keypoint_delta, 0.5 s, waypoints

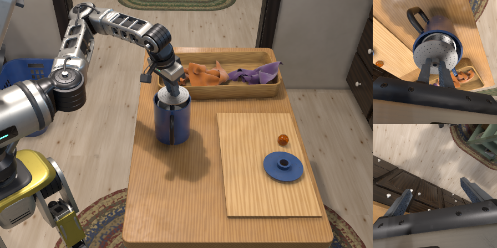R -499 649 192, 0 100 0, 74 0 67, 110. L -28 739 970, 20 97 17, -66 0 75, 19. Base. Camera 926, 1 67 74, 100 -2 0

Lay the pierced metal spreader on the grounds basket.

R500500500 L496507502505500494495500506 B500500500
